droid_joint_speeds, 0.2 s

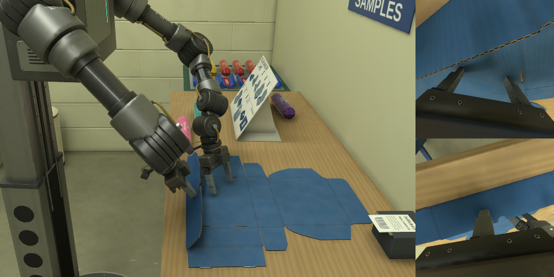R joints 49 18 -119 102 -3 -68 118, 388 -38 54, 53 21 -82, -16 98 15, 0. L joints 56 16 -108 79 -36 -34 107, 480 79 17, 27 -17 -95, 55 84 0, 90. Torso joints 939. Base. Camera 456 -1122 757, -2 90 -43, 100 3 3

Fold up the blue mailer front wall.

[-0.19, 0.38, 0.29, 0.48, -0.36, -0.09, 0.03, 1.00, 0.00, 0.00, 0.00, 0.00, 0.00, 0.00, 0.00, 0.18, 0.000, 0.000, 0.000, 0.00]
